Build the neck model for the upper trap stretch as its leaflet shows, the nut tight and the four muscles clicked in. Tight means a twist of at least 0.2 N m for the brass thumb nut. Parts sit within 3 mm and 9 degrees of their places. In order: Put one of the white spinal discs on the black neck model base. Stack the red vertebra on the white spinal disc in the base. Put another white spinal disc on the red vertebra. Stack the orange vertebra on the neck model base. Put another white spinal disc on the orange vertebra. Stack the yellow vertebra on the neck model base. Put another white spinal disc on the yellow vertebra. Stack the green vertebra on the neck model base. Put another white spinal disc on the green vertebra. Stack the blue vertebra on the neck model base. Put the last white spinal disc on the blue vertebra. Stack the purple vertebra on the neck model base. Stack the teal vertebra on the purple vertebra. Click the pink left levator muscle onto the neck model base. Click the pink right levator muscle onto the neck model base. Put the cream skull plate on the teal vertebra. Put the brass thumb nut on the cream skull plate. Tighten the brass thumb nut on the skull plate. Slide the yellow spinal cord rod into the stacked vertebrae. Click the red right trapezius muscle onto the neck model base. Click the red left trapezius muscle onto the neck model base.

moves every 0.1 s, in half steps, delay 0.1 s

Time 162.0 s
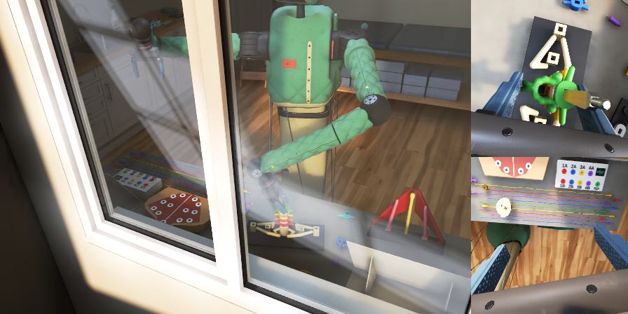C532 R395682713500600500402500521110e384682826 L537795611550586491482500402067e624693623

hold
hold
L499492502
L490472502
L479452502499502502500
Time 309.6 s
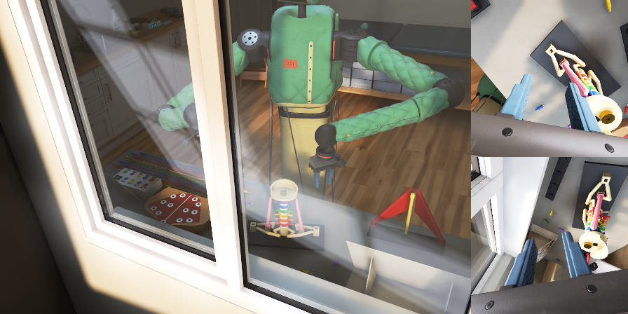C532 R475730596539585466498538592034e407734721 L572762601497600500406497465044e697686639

L627498488500514500500e581490555
L628498484500516500500
L627496482499516497500
L626498481499516497500
L627494482499516497500e560490556
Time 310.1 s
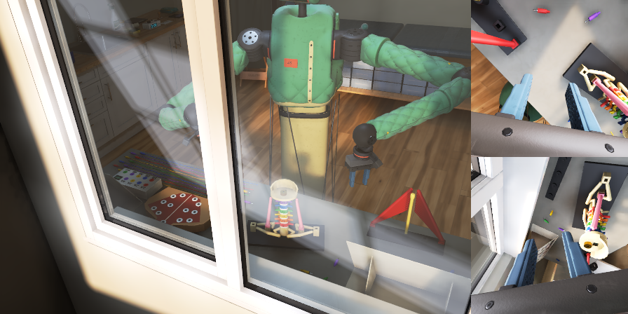C532 R476730596539585466498538592034e407734721 L609761597496600500402496479044e721684656

L626492485500516496500
L628490486500514496500
L621490490500514496500
L612492490499512497500
L592496492501510498500e523496531
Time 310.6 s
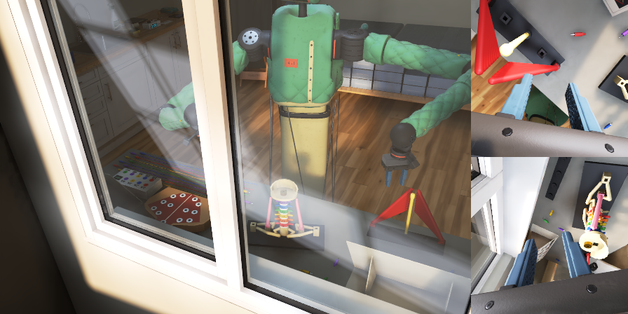C532 R476730596539585466498538592034e407733721 L642760592499600500400499493044e738681674

L562508495e509498513
L532514497e497502497
hold
L502500501
L498496504
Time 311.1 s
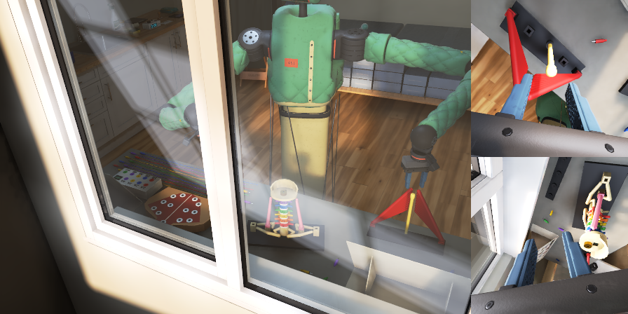C532 R476730596539586466498538592034e407734721 L657762590499600500400499497044e743680681

hold
hold
hold
L497496503
L494496504
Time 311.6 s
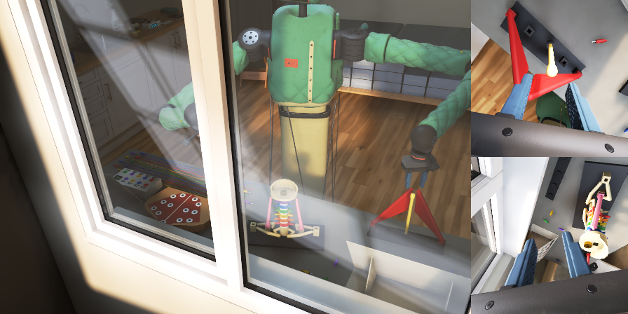C532 R476730596539586466498538592034e407734721 L657762590499600500400499497044e743680681

L494496504
hold
hold
L498516499
L500536496500502500500
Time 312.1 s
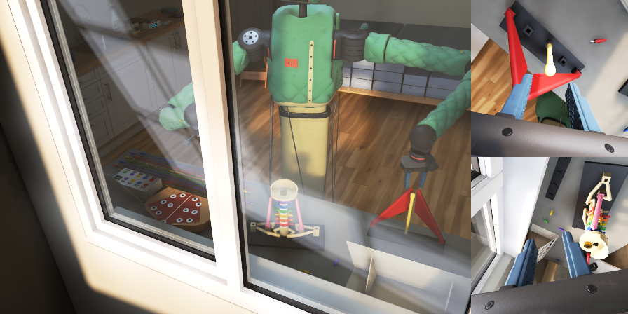C532 R476730596539586466498538592034e407734721 L656762591499600500400499497044e743680681

L500548496
L499544497500502500500
L498536499
L497522501500502500500
L498508504
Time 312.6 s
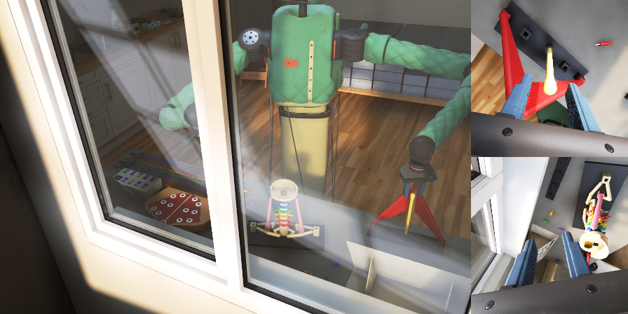C532 R476730596539586466498538592034e407734721 L657773589499600501400499498044e741684679

L498500504
hold
L498496504500500500460
L498496504500500500460
L499496502500500500460
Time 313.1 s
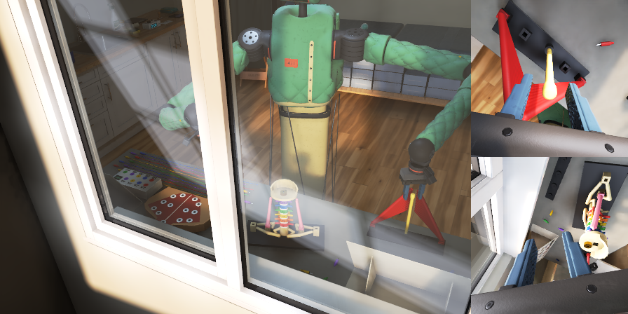C532 R476730596539586466498538592034e407734721 L657775589499600501400499499044e740684678

L497496501500500500468
hold
hold
L498488504
L498474504
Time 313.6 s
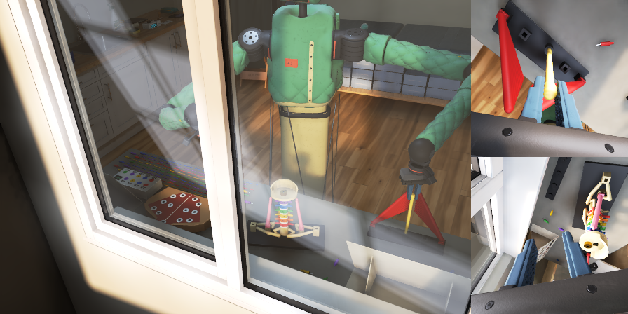C532 R476730596539586466498538592034e407734721 L656775589499600501400499499015e740684678

L498458504
L498444504
L498438504e495480491
L499440502
L499458502
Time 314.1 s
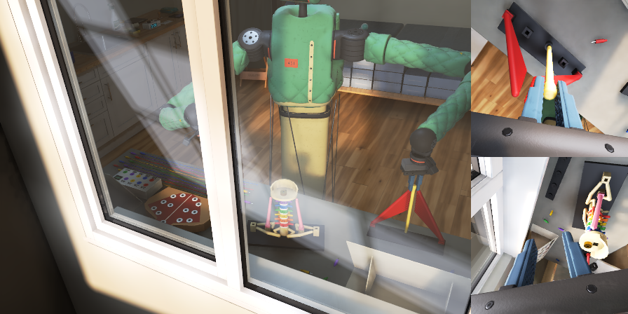C532 R476730596539586466498538592034e407734721 L656763589499600501400499499015e742681680

hold
L499494502
hold
L498496504
L489484504
